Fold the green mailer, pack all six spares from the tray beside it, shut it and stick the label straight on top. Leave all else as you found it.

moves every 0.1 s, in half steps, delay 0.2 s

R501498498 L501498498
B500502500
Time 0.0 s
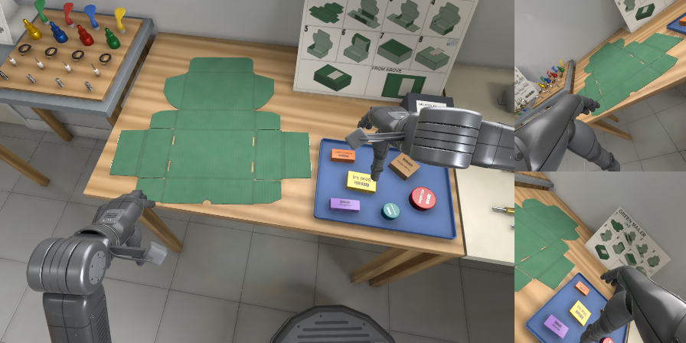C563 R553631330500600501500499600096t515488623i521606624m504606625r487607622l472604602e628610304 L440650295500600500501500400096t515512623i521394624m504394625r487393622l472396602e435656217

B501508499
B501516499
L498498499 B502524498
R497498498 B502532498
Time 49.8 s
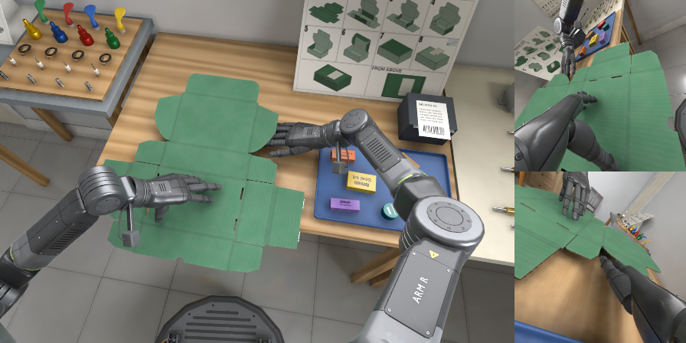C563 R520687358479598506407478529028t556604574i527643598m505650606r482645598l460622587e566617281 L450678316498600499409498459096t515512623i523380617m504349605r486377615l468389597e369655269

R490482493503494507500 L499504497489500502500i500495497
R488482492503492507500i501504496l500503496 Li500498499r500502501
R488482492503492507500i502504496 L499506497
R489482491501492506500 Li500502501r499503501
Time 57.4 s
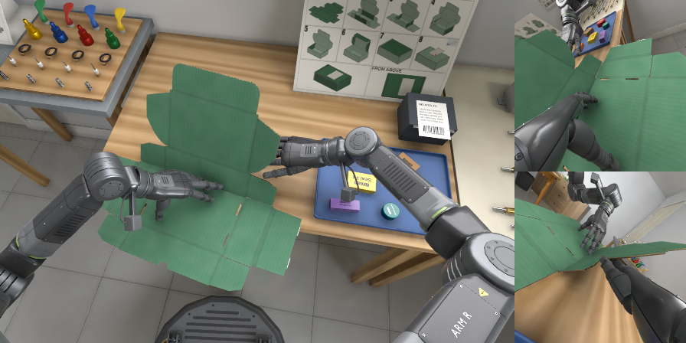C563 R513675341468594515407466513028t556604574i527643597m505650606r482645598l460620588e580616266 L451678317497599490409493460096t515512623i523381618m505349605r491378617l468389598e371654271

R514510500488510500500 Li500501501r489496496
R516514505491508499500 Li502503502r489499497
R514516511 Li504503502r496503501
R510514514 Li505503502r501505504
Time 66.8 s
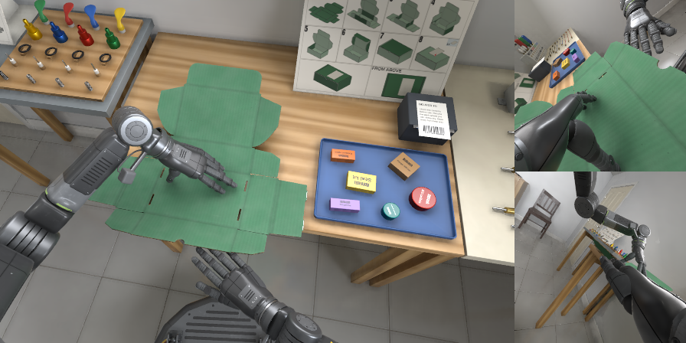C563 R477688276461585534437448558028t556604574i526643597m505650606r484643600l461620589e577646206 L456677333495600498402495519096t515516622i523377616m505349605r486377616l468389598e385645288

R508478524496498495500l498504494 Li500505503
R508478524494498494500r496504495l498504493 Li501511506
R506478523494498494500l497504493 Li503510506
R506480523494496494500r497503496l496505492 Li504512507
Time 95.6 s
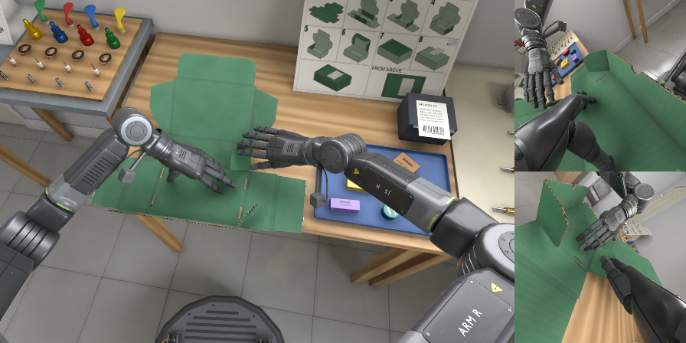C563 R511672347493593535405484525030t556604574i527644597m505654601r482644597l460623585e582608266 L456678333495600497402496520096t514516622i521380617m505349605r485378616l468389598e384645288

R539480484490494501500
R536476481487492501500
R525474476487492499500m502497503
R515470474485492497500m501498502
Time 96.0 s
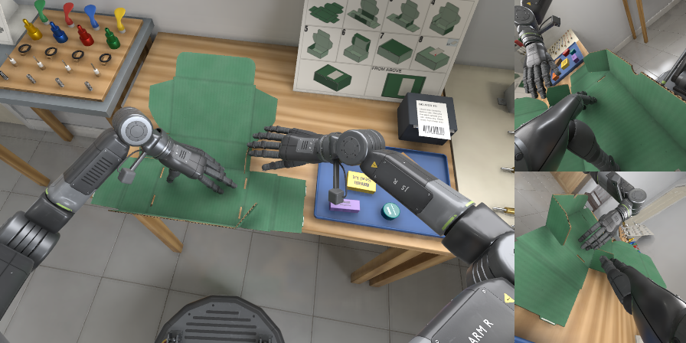C563 R518669344491595528404484523028t556604574i527643597m507651604r482644597l460623585e584607263 L456678333495600497402496520096t514516622i521380617m505349605r485378616l468389598e384645288

R507470467485494497500m498503498
R507470464483494496500m497504496
R505474463485494497500m497503497
R504476464487494499500
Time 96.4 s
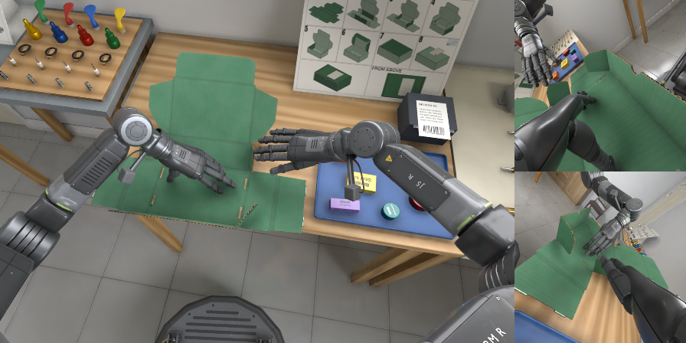C563 R521663337491598518403488519029t556604574i527644597m506653603r482644597l460623585e586604261 L456678333495600497402496520096t514516622i521380617m505349605r485378616l468389598e384645288

R500482471489496498500m499500500
R500486478492498497500
R499492487
Rm500500499
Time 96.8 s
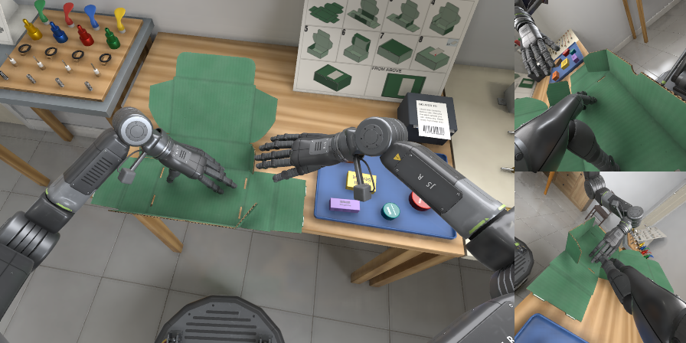C563 R522660331492599511402490517028t556604574i527644597m504651606r482644597l460623585e587602259 L456678333495600497402496520096t514516622i521380617m505349605r485378616l468389598e384645288

hold
Rm500500499
Rm500505494
hold
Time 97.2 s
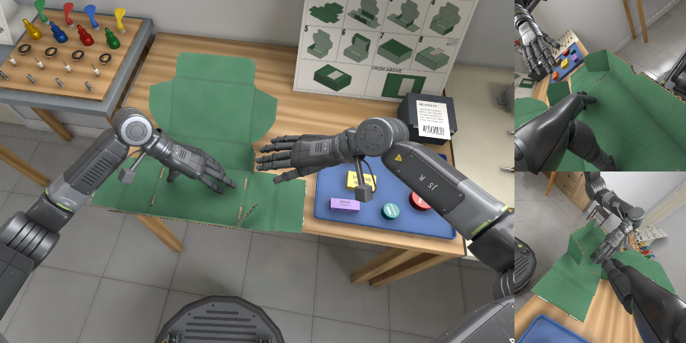C563 R522659330492599510402490517027t556604574i527644597m504648609r482644597l460623585e588602258 L456678333495600497402496520096t514516622i521380617m505349605r485378616l468389598e384645288

Ri499494507m500504495r502494507l501497504
Ri498496506m500495505r503488511l503497505
Ri497496505m499487512r504487511l505497504
Ri497488511m499486512r502487510l503495506
Ri498488511m499485510r501486509l502492507
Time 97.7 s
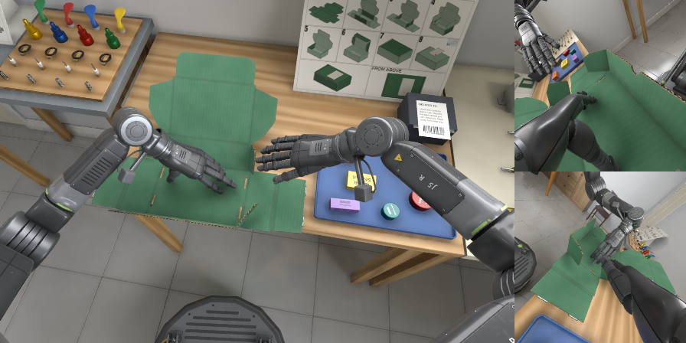C563 R522659330492599510402490517024t556604574i525640602m504645611r484636606l462620589e588602258 L456678333495600497402496520096t514516622i521380617m505349605r485378616l468389598e384645288

Ri499487510m500488508r500485508l501493506
Ri499486509m500489506r501485507l501495504
Ri499486508m500491504r501485506l501496504
Ri499485507m500496502r501484505l501495503
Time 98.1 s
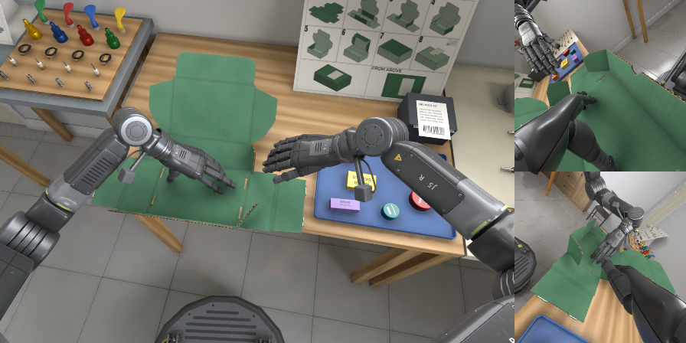C563 R522659330492599510402490517007t556604574i523625614m503628624r486617617l466612597e588602258 L456678333495600497402496520096t514516622i521380617m505349605r485378616l468389598e384645288

Ri499485506m500495501r501488503l501494504
Ri500486505m500495501r500492501l501491505
Ri500488503m500496501r500494500
Ri500493501m500494501r500495499
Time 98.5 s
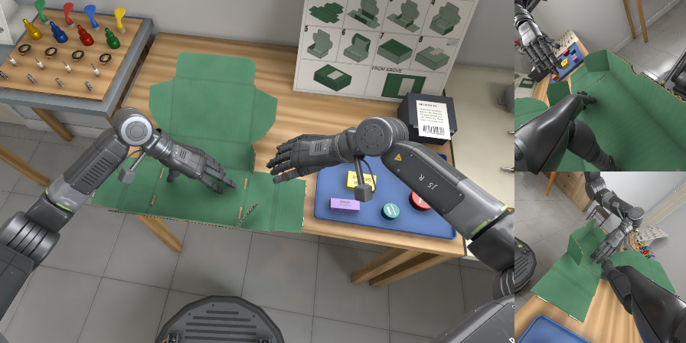C563 R522659330492599510402490517000t556604574i521605624m503619628r487600623l467603603e588602258 L456678333495600497402496520096t514516622i521380617m505349605r485378616l468389598e384645288

Ri500496500m500494501r500495499
R496496500497498501500i500496500m500494501r500496499 L494506498
R492490502493498503500i500495500m500494500 L494500498
R485484505490498505500i500495500m500495500 L493492500i502500500r501499500
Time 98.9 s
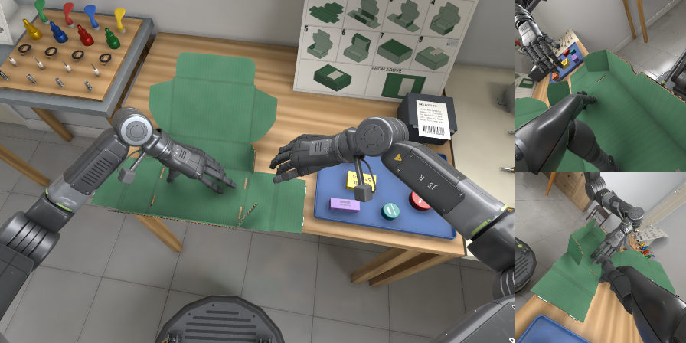C563 R522659330492599510402490517000t556604574i521595626m503611629r487593622l468595607e588602259 L456678333495600497402496520096t514516622i521380617m505349605r485378616l468389598e384645288

R480476506487498506500i500496500m500495500 L491484499i504497499r502499499
R473472504483498508500m500494500 L487482499i506494497r502498499
R469472504480498509500 L482488498i502498498r501499500
R468476505479498510500m500495499 L475494503i499502501r499500500
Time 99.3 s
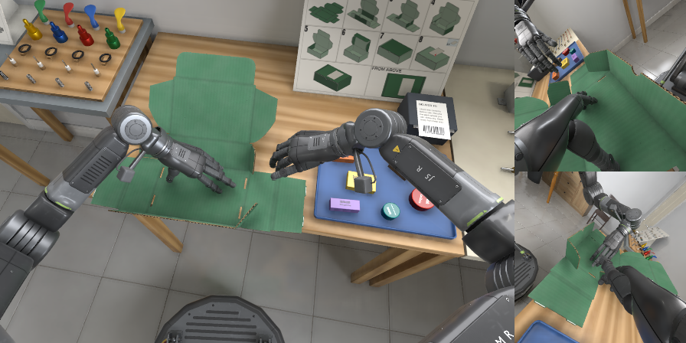C563 R520657331489599504402488516000t556604574i521590626m504605630r487591622l468595607e586602262 L455677333494600497402495520096t515513623i523380618m505349605r486378616l468389598e384644288

R467480507479496510500m500496499 L469498504i497502501
R468486505480496509500m500496499 L463498505
R468490505478496508500m500495499 L457498503
R464496508478496508500m500495499 L455498504
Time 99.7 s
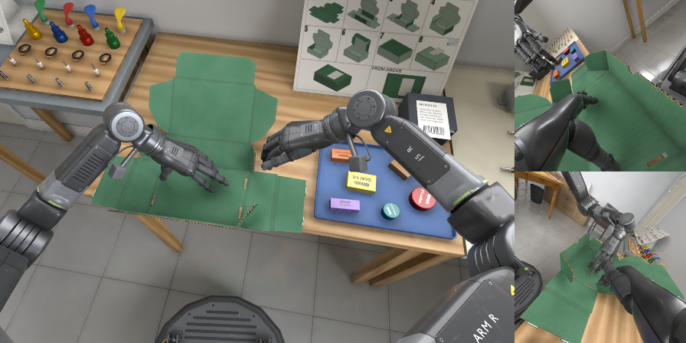C563 R513652332481597488403483516000t556604574i521589626m504597629r487591622l468595607e580602270 L450676334494600497402494520096t515512623i523382619m505349605r486377615l468389598e380643287

R459500509478496508500m500496498 L456498505
R456504510480496506500m500496498 L463500505
R456506512478496505500m500496498 L470498502
R457508511477496506500 L478504500
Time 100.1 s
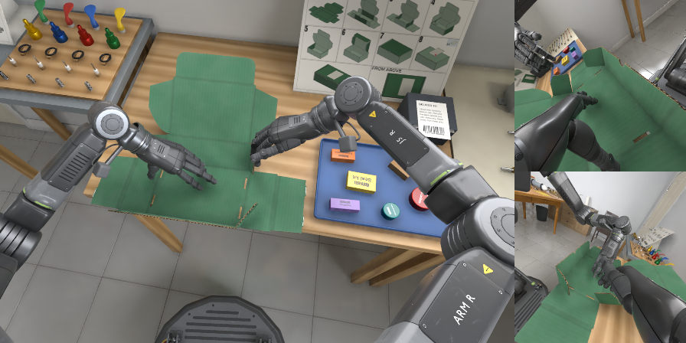C563 R505652333477594473403480516000t556604574i521589626m504591627r487591622l468595607e573604278 L442676336494600497402494520096t515512623i523382619m505349605r486377615l468389598e376642286

R457508511478496508500 L486510500
R459508509478496508500 L491516499
R463508509480496506500 L494516498
R468512505480500506500 L497512498i500496498
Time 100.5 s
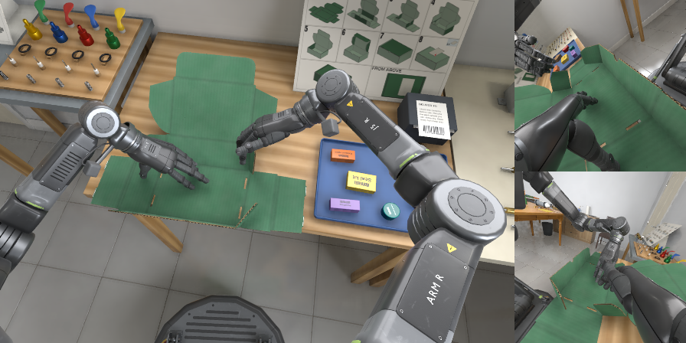C563 R497653336473587459404478517000t556604574i521589626m504588625r487591622l468596607e563608286 L438677336494600497402494520096t515512623i523382619m505349605r486377615l468389598e374643285

R473514504481506507500 Li501494496
R478518505484512506500 Li501494496r500501501
R481520504484514506500 Li501494496r501502501
R482524505484516506500 Lr501503502
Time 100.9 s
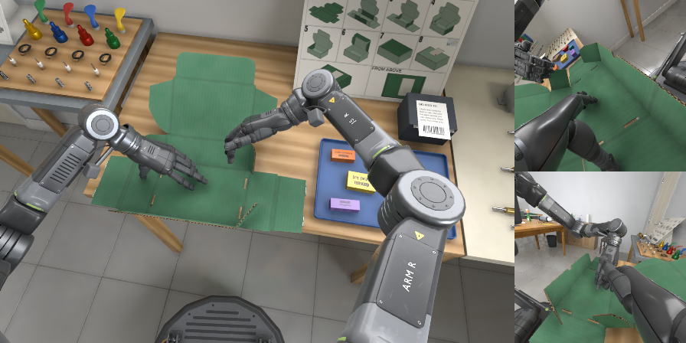C563 R491656337469579448405476521000t556604574i521589626m504588625r487591622l468596607e557612289 L438678336494600497402495520096t515512623i523379617m505349605r486377615l468389598e374643285

R483528504483514508500 Li500494496r501504502
R484528502484514506500 Li500495496r500504502
R488528500485512505500
R491522499488510504500
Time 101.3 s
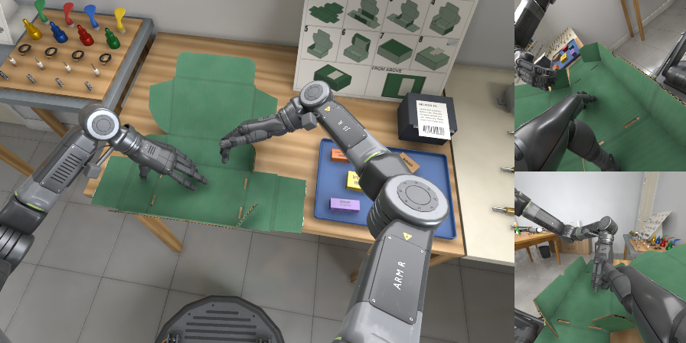C563 R487661338460571443409475533000t556604574i521589626m504588625r487591622l468596607e554617289 L438678336494600498402495520096t515513623i523374614m505349605r486378615l468389598e374643285

R494518498491508503500
R497510501
R498504499497502501500
hold
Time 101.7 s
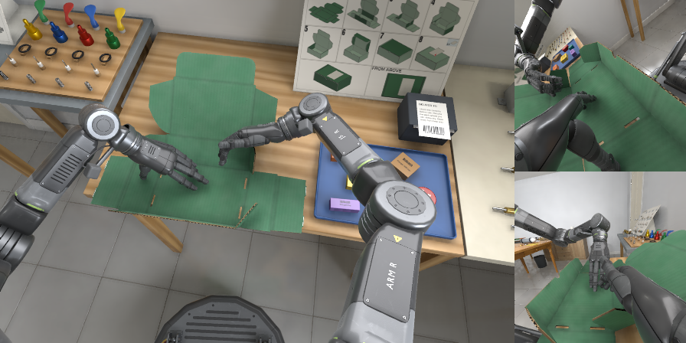C563 R485665338454565440412475541000t556604574i521589626m504588625r487591622l468596607e552620289 L438678336494600498402495520096t515513623i523375614m505349605r486378615l468389598e374643285

R499498497
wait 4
R499498497
hold
hold
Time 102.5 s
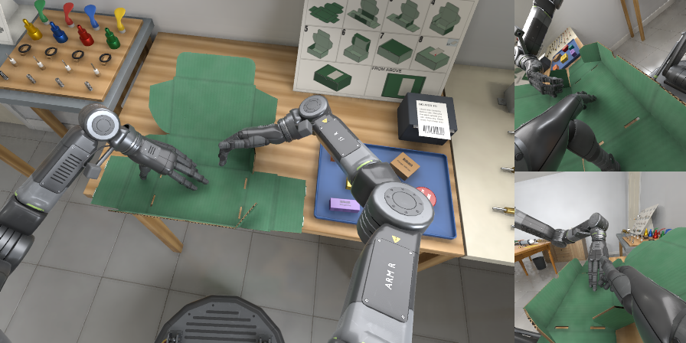C563 R485665338453565440412475541000t556604574i521589626m504588625r487591622l468597606e552620289 L438678336494600498402495520096t515513623i523375614m505349605r486378615l468389598e374643285

hold
R495502492502500501500
R493508486
R491516477506500499500
R491520473508500498500
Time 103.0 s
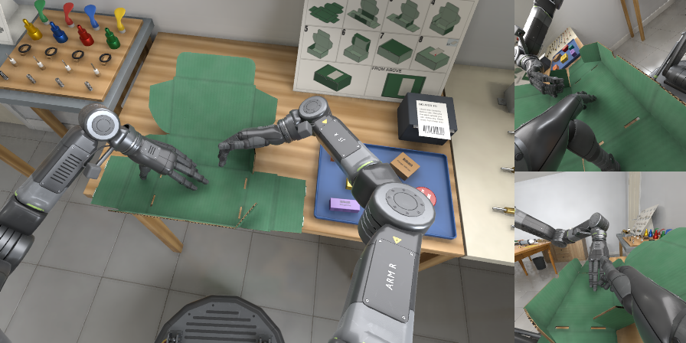C563 R485666336453565440412475541000t556604574i521589626m504588625r487591622l468597606e553621288 L438678336494600498402495520096t515513623i523375614m505349605r486378615l468389598e374643285

R493518474514500497500
R497512479518500498500
R499506487521500497500e529490485
R499504490521500497500
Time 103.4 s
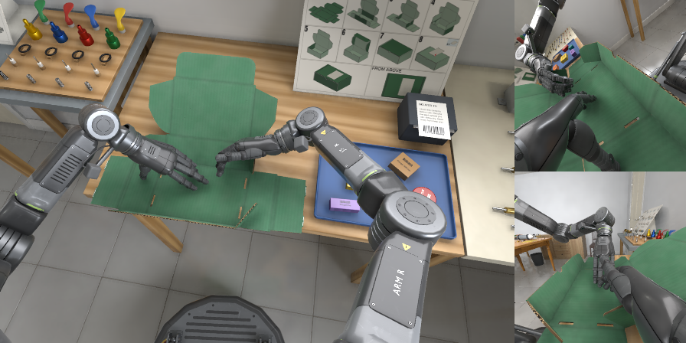C563 R483670333454570445412473539000t556604574i521589626m504588625r487591622l468597606e557622286 L438678336494600498402495520096t515513623i523375614m505349605r486378615l468389598e374643285

R499504490521500497500
R499506490520500499500
R499508490520502499500
R497508491521502497500
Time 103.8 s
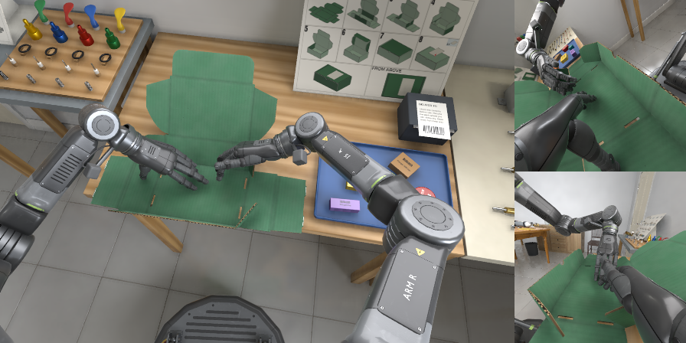C563 R484672331456579456411470534000t556604574i521589626m504588625r487591622l468597606e563620282 L438678336494600498402495520096t515513623i523375614m505349605r486378615l468389598e374643285

R497508491521500497500
R497508491521500497500
R498510492521500497500
R498510492521500497500
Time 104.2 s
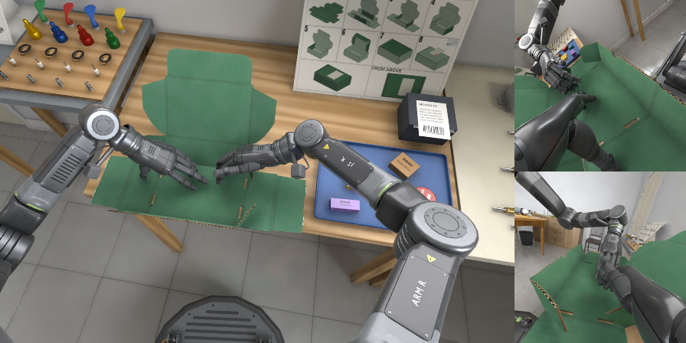C563 R483674330458585468411467530000t556604574i521589626m504588625r487591622l468597606e567620279 L438678336494600498402495520096t515513623i523375614m505349605r486378615l468389598e374643285

R498510492521500497500
R499510490520500499500
R498508492518500498500
R500506493516500498500
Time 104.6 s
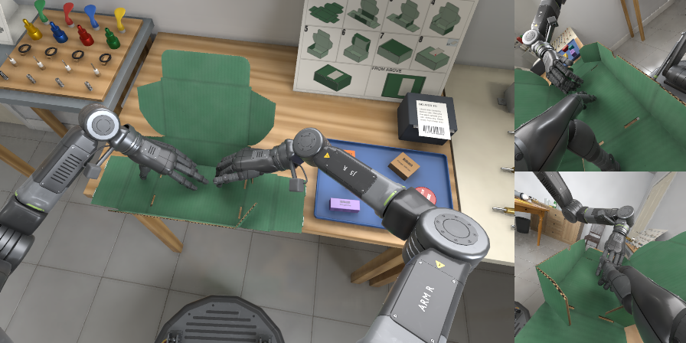C563 R483676329460590480410465525000t556604574i521589626m504588625r487591622l468597606e570620276 L438678336494600498402495520096t515513623i523375614m505349605r486378615l468389598e374643285

R498504496513500499500
R498504496510500499500
hold
hold
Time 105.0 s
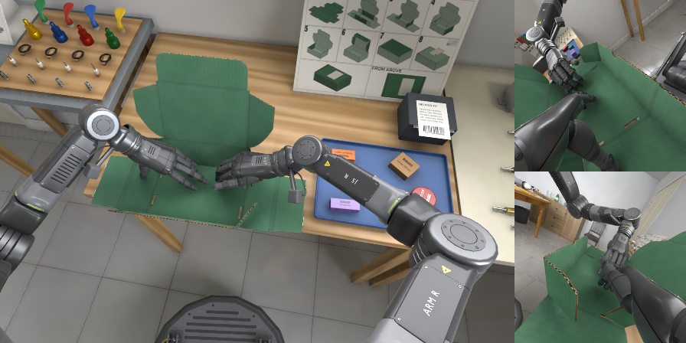C563 R483677329461592489409464522000t556604574i521589626m504588625r487591622l468597606e571620275 L438678336494600498402495520096t515513623i523375614m505349605r486378615l468389598e374643285

hold
R499500497502500501500
R499500494504498500500
R500502493506496499500
R501502491506494499500
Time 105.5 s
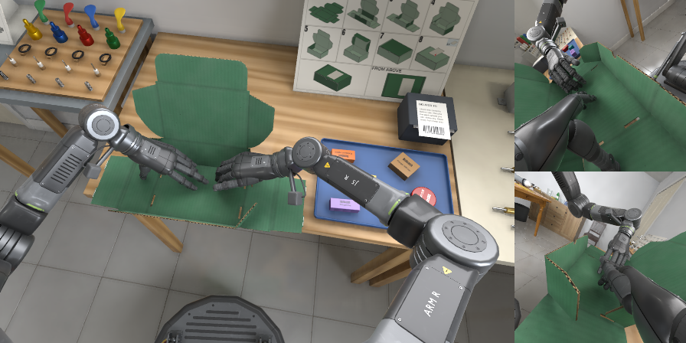C563 R483677329461592490409464521000t556604574i521589626m504588625r487591622l468597606e572620274 L438678336494600498402495520096t515513623i523375614m505349605r486378615l468389598e374643285

R499504490508496498500
R499506487510498499500
R497508486511500498500
R495508485509502497500
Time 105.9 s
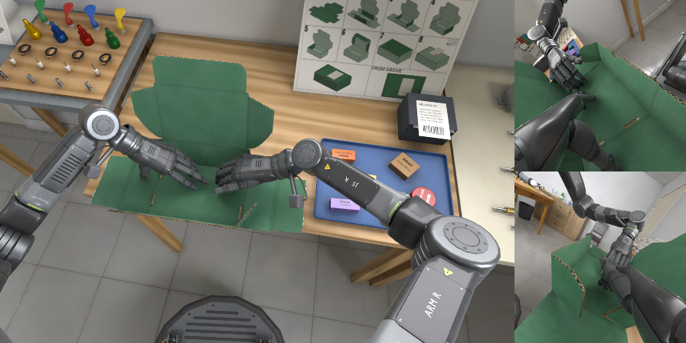C563 R483678328463593493408464517000t556604574i521589626m504588625r487591622l468597606e572621273 L438678336494600498402495520096t515513623i523375614m505349605r486378615l468389598e374643285

R496508488508504498500
R498508492
R499508494504502500500
R498506496
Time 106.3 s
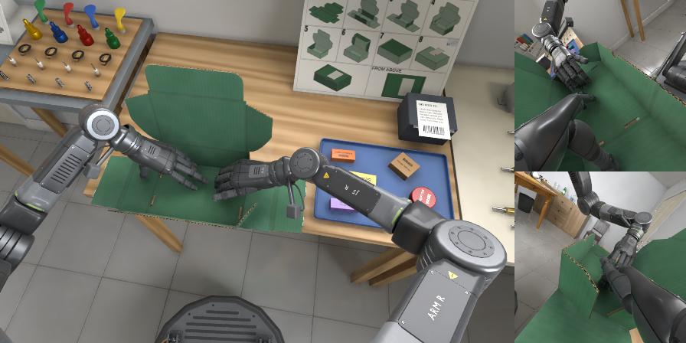C563 R483680326464593499408465516000t556604574i521589626m504588625r487591622l468597606e574621272 L438678336494600498402495520096t515513623i523375614m505349605r486378615l468389598e374643285

hold
Rm501500501
hold
Rm501499501
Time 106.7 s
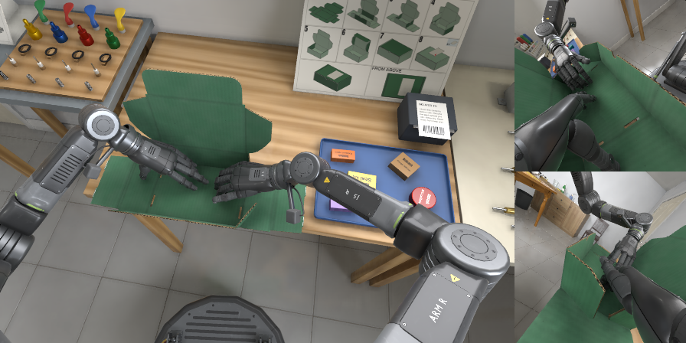C563 R483680325464593501408464516000t556604574i521589626m504588625r487591622l468597606e574621271 L438678336494600498402495520096t515513623i523375614m505349605r486378615l468389598e374643285

Rm501499501
hold
L494500498498500499500t500490502i498525512m499548521r501521506l504511507
Rm500499501 L489490498499498494500t500484502i498530512m499556521r501526506l504515509
L479476499500496488500t500484502i498526508m500545511r501524505l503513507
L469468499501494484500t500491500i499513501r501514501l501508504
